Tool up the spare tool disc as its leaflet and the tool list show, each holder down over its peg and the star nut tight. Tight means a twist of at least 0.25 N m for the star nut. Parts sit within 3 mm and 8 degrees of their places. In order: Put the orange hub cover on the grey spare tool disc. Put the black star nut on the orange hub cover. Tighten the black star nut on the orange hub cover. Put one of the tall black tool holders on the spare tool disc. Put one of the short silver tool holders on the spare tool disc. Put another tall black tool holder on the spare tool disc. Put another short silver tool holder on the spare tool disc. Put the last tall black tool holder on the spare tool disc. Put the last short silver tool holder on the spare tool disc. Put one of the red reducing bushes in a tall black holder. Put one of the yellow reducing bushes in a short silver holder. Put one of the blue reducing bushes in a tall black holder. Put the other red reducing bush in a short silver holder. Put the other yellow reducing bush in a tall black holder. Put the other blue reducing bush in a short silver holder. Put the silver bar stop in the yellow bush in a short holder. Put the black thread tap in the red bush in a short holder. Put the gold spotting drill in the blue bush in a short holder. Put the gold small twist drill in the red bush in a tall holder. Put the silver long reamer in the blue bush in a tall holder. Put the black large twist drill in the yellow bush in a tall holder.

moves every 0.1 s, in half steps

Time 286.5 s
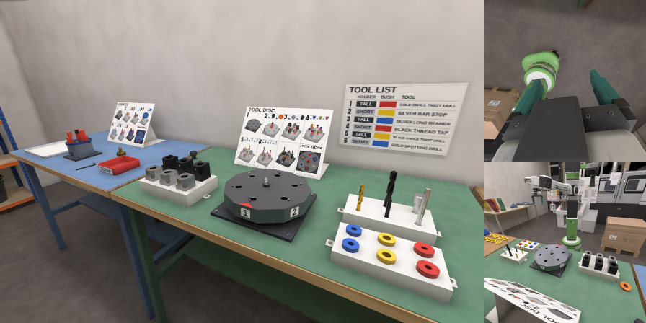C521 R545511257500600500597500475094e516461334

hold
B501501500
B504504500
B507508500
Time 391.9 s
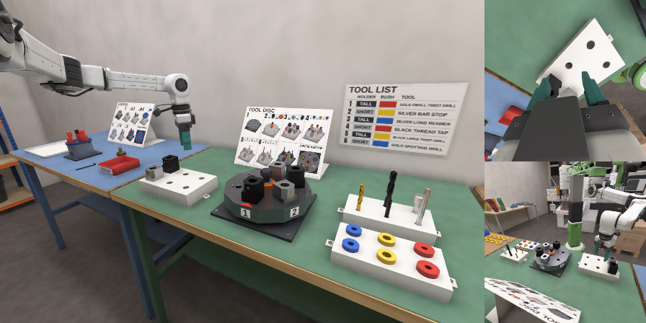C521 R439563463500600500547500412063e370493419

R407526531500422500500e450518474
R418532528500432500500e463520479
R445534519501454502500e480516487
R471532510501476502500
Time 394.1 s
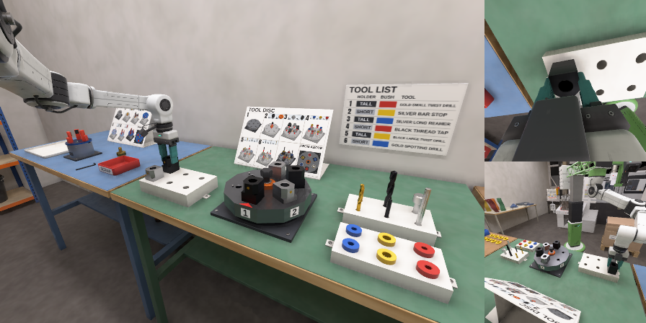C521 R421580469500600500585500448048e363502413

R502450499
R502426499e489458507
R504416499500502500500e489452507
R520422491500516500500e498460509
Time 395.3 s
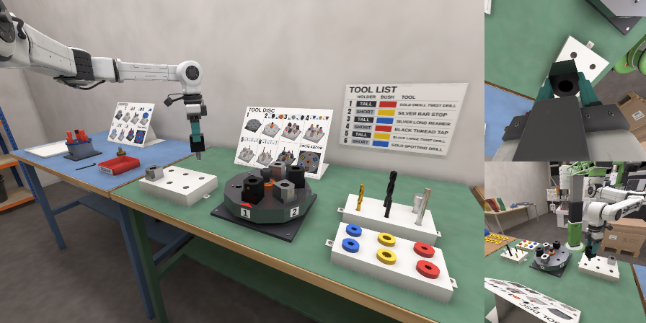C521 R458553454500600500511500401048e380488423

R595482459500566500500e571488517
R594484457500566500500e574492514
R597486458499568498500e577490511
R597488458499568498500e583492507
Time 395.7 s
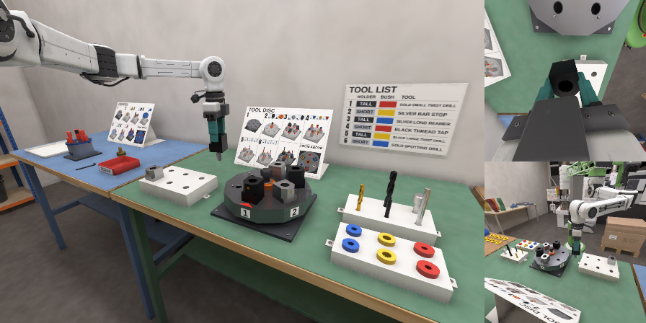C521 R479552445500600500460500408048e396486426

R597492458502568499500e585496502
R597500458502568499500e588500498
R593508459500566500500e589500493
R578520465500556500500e574512489
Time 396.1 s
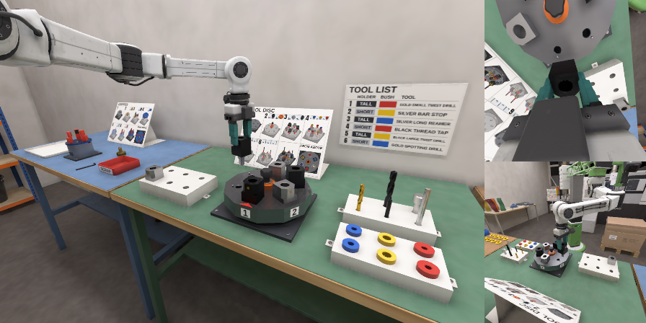C521 R499554436500600500421500439048e416487425

R561530474500544500500e559520487
R533534485500524500500e537518490
R513528493500508500500e513514495
R500512500e498506499
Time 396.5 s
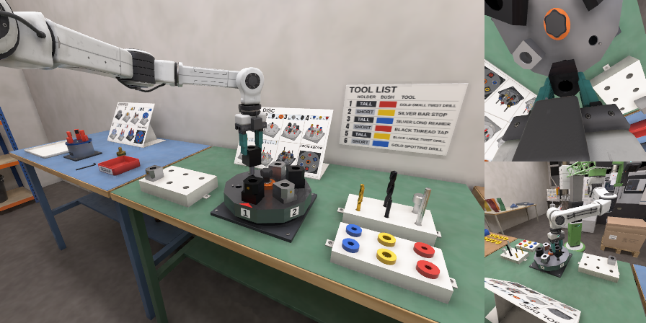C521 R506562433500600500412500452048e425491423

Re498500501
hold
hold
R499500498
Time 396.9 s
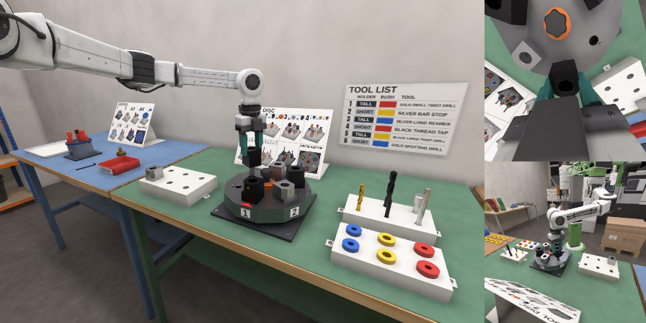C521 R506562433500600500412500452048e425492423

R499512498500502500500
R499522498
R500526500
R500528500e501514496
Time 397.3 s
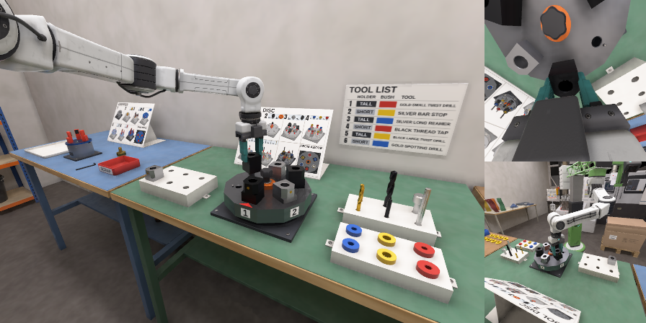C521 R506569433500600500412500453048e425495422

R500526500e501514496
R498518501e501508498
R498516501500500500515e498504499
R500508500
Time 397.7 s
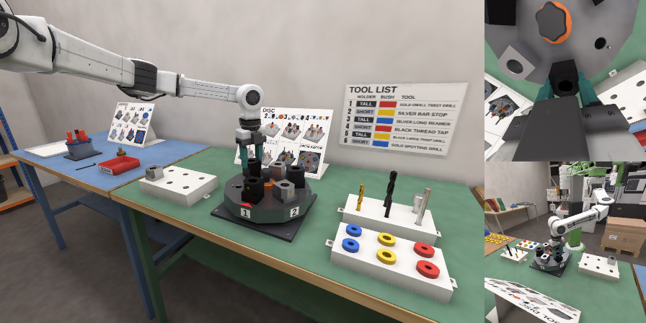C521 R506573433500600500412500453048e426497422

hold
hold
R498502499500500500500
hold
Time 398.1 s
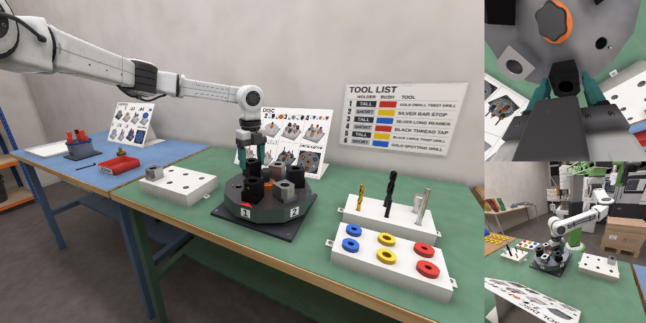C521 R506574433500600500412500453063e426498422

hold
hold
R499472498
R496444499
R480432503500496500500
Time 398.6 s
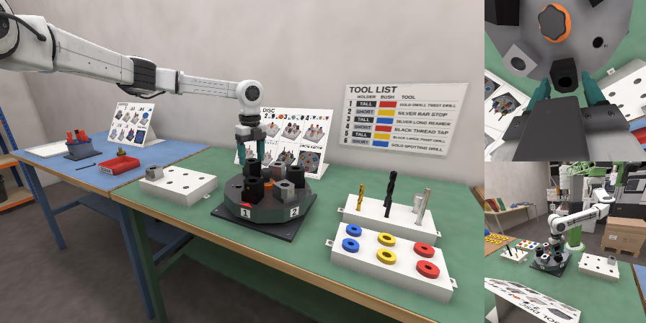C521 R505568433500600500412500453063e425495423

R456438507500492500504e453460517
R429452514500488500500
R406470518500486500500
R395486519498484501500
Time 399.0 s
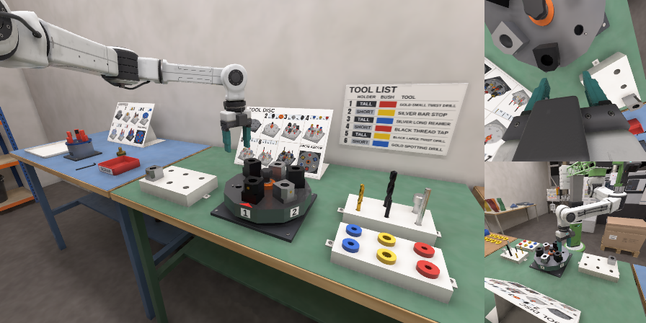C521 R491558436500600501416501446067e409489426

R393496520498484501500e399494500
R393504520500484500500
R392508520501482502500
R394512520499482502500
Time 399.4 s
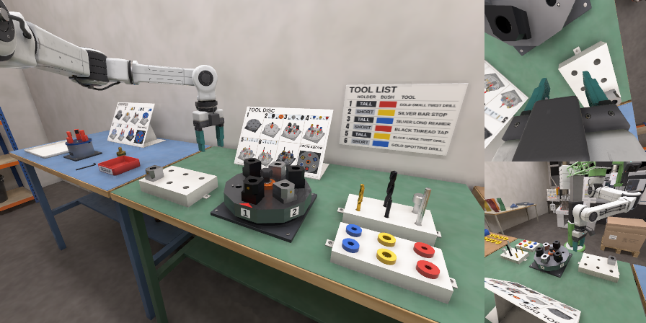C521 R468558440500600501424501435067e387489424

R394514520498484501500e409502476
R394516520500484500500e410498472
R393516520500484500500e413500467
R396518521500484500500
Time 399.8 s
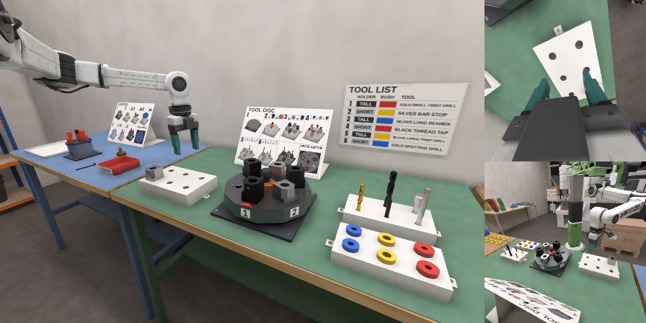C521 R444562444500600500432500426067e367489418

R396522521500484500500
R395526519501482502500
R397528519501484502500e437508459
R408534518500486500500e449510462
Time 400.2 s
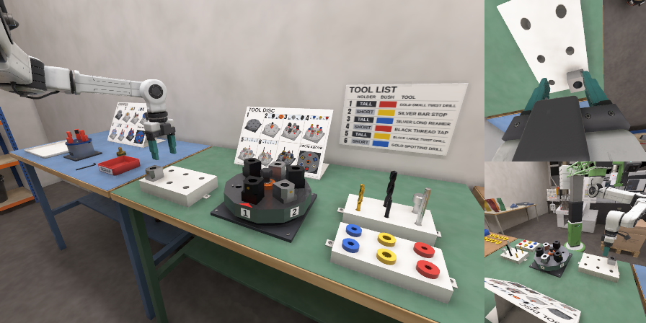C521 R422567449500600500442500418067e351492409

R421540514500488500500e460516467
R451540509500492500500
R476534504500496500500
R492518502
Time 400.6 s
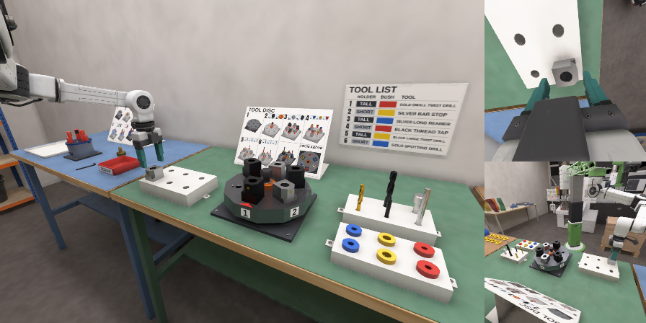C521 R410576451500600500447500415067e346496403

hold
R500500500
hold
R499502498
R500516500
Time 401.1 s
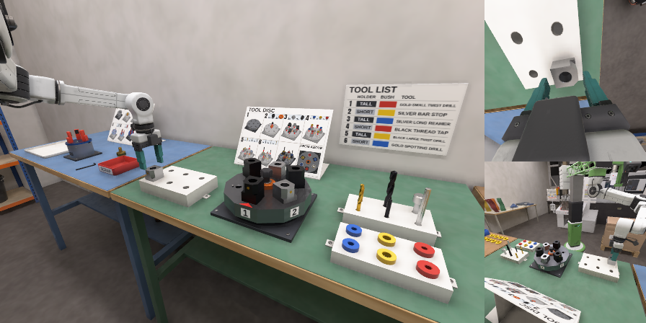C521 R410577451500600500447500415067e346496403

R500530500
R502534499
R499528498
R499516498500498500500
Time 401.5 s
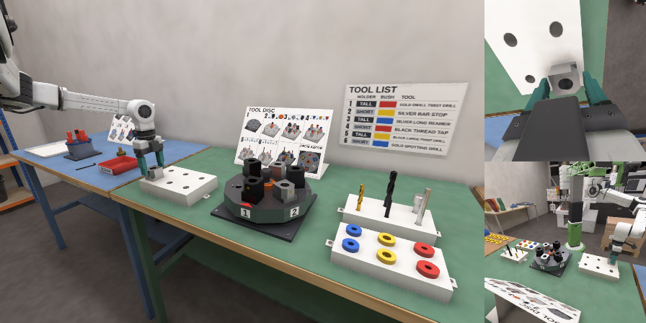C521 R410584451500600500447500415067e347501403

hold
hold
R500498500500500500460
R500498500500500500460
R500498500500500500460
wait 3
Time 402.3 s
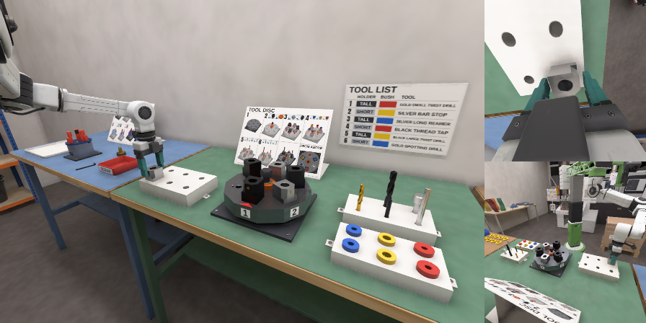C521 R410584451500600500448500414067e347501403

hold
hold
R500500500500500500460
R500500500500500500460
